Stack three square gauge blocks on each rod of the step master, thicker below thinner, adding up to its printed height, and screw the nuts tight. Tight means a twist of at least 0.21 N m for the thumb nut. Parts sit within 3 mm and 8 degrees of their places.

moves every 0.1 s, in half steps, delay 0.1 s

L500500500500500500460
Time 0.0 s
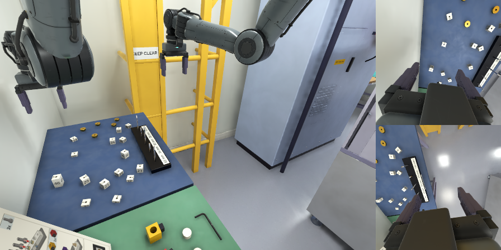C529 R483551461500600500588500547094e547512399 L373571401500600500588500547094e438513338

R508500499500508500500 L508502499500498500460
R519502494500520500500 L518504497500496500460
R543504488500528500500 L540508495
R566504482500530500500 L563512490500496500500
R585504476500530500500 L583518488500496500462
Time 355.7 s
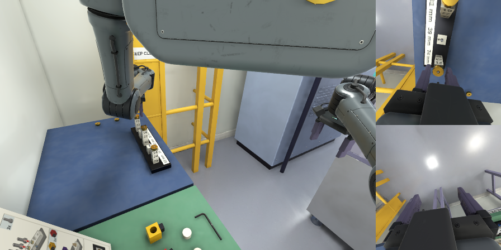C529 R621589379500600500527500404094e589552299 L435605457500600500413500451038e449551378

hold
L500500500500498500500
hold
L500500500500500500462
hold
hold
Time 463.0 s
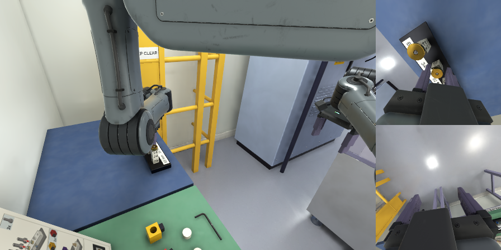C529 R621585379500600500527500404094e589548299 L458616411500600499402500520038e467548332

hold
L500500500
hold
L496500501500512502500
L496500501502530502500
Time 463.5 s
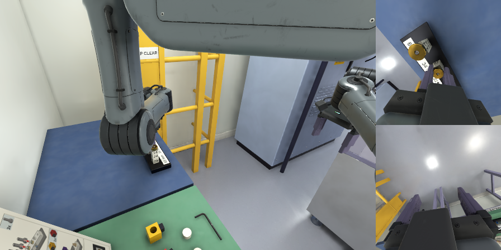C529 R621585379500600500527500404094e589548299 L458616411500600499403500524026e466548332

L496500501502560500500
L496500501500590502500
L496500501500604502500
L498500500500606500500
L498500500500606500500
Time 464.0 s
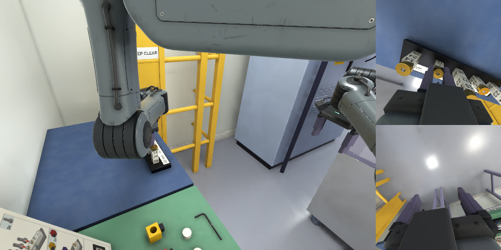C529 R621585379500600500527500404094e589548299 L458616411500600500451500587026e466547327

L500500498500608502500
L500498498500608500500
L502498498500608500500
L501498496500608500500
L501498496498610500500
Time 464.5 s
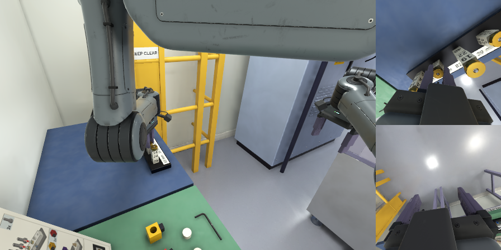C529 R621585380500600500527500404094e589548299 L458616412500600500550500587026e465546323

L501498494498610500500
L501498494498608500500
L499498492498608500500
L499498492498608500500
L499498492498608500500
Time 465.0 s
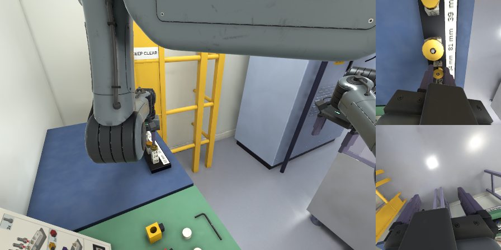C529 R621585380500600500527500404094e589548299 L459616412500600501600500501026e464545323

L497498493498608502500
L497498493498608502500
L495498493498608502500
L495498493498608502500
L493496493498608502500
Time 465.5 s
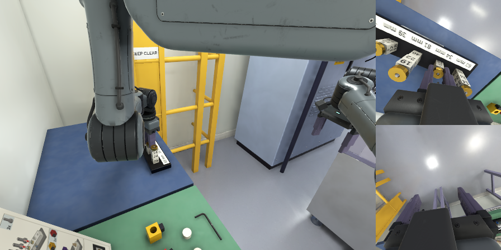C529 R621585380500600500527500404094e589548299 L459616412501600501552500414026e464546326

L493496495498608502500
L491496496498608502500
L491496498500608502500
L491496498500608502500
L492496500500608502500e487504517
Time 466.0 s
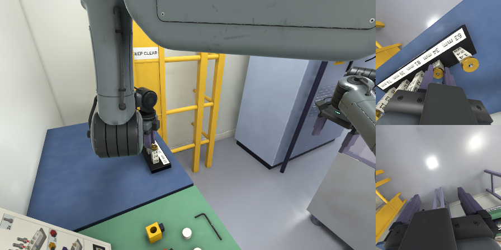C529 R621585379500600500527500404094e589548299 L459616411501600500453500412026e461548332

L492496501500608502500e493502505
L494496501500608502500e498500500
L494496503500608502500e500500498
L496496503500608502500e500500498
L497496505502608502500e496500503
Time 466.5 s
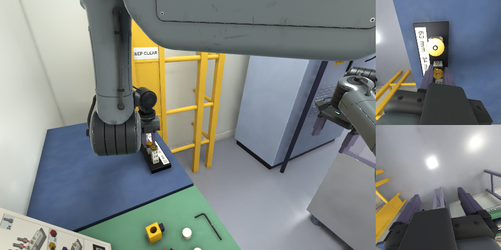C529 R621585379500600500527500404094e589548299 L459616411500600499400500496026e461548332

L499496504502608500500e495502507
L499494504502604500500e493500507
L501494504502582500500
L503494504502554500500e498502509
L503494504502526500500
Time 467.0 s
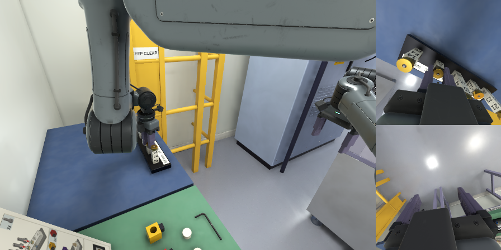C529 R621585379500600500527500404094e589548299 L458616411500600499430500571026e458549334

L503494504502508500500
hold
hold
L500500502500500500500
hold
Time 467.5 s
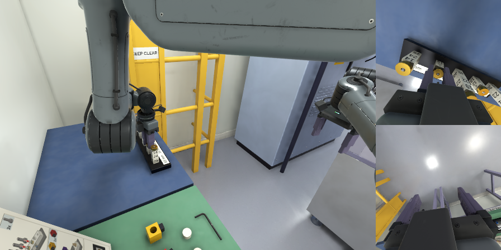C529 R621585379500600500527500404094e589548299 L458616411500600499434500575026e458549335

hold
hold
L500500502500500500500
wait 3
L500500502500498500512
hold
hold
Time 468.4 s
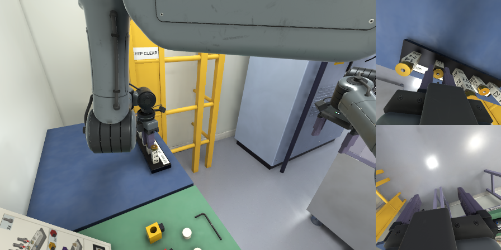C529 R621585379500600500527500404094e589548299 L458616411500600499434500575026e458549335

hold
L500500498500496500500
L500498498500482500500
L502496500500464500500
L504496501502436500500
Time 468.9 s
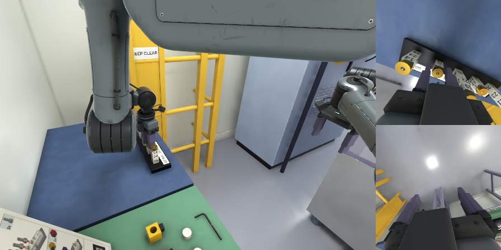C529 R621585379500600500527500404094e589548299 L458615412500600500427500568038e460549334

L502500500500408500500
L500500498500396500500
L502498500500394500500
L500500500500394502500
L500500502502394502500
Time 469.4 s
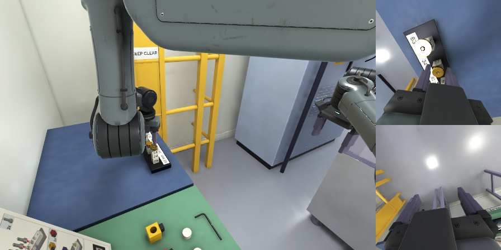C529 R621585379500600500527500404094e589548299 L459615412500600499401500484038e464547328

L498500500502394502500
L500500498500394500500
L500498500500394500500
L500498500500394502500
L500500500500394502500
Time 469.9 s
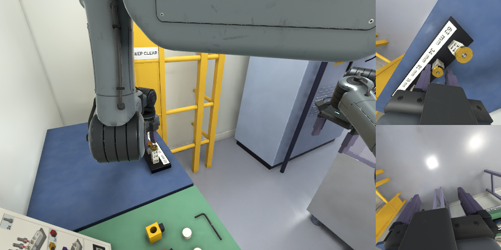C529 R621585379500600500527500404094e589548299 L459615412500600500464500407038e464546324

L498500500502394500500
L498500500502394500500
L500500500500394500500
L500500500500394500500
L500500502500394500500
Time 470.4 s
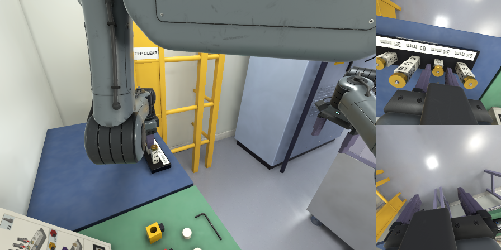C529 R621585379500600500527500404094e589548299 L458615412500600500562500421038e465545322

L500500500500394500500
L500500500500394502500
L500500500500394500500
L500500500500394500500e500508520
L502500500500394500500
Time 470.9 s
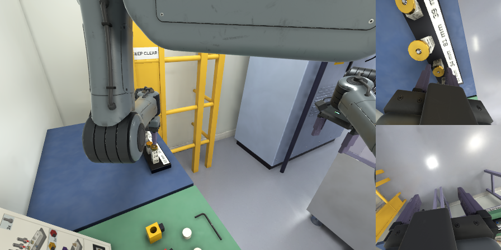C529 R621585379500600500527500404094e589548299 L458615412500600501599500513038e465546325

L500500500500394500500
L500500500498394500500
L500500502498394500500
L498500502500394500500
L500500500500394500500
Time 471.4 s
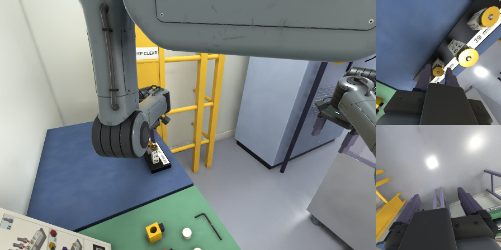C529 R621585379500600500527500404094e589548299 L458615412500600500539500592038e466548332

L502502498500394500500e502502510
L500502500500396500500e497498496
L498500498500394500500e495498497
L498498500500394500500e498498498
L500500500500394500500e500498500
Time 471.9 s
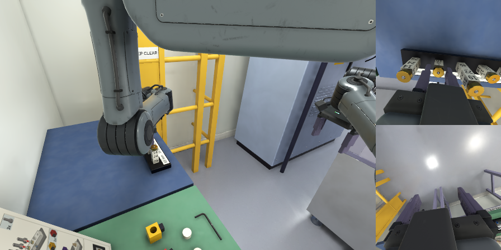C529 R621585379500600500527500404094e589548299 L458615412500600500442500581038e466549332

L500500500500396500500e502500502
L502500500500420500500
L500500500500450500500e500500500
L500500502500476500500
L500500498500492500500
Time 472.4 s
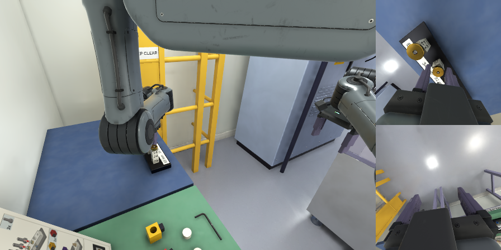C529 R621585379500600500527500404094e589548299 L458615412500600500402500521038e466549333

hold
L500500500
L498500500500502500462
hold
hold
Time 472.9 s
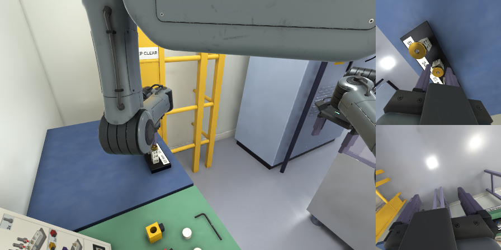C529 R621585379500600500527500404094e589548299 L458615412500600500402500520038e466549333

hold
hold
L500500500
hold
L500500500500512502500
L500500500500532502500
